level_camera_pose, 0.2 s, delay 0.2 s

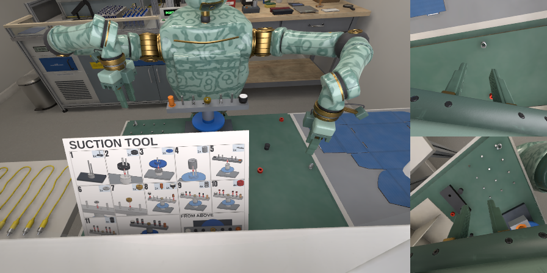R -276 366 562, -1 100 -1, 34 1 94, 32. L 310 467 427, -1 100 0, -36 0 -93, 41. Base. Camera 577, -3 70 72, 100 5 0
R431592391499600499534501594032 L577617357499600500464500407041 B500500500

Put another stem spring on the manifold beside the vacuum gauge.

R431592390 L584627353499600499468499405041
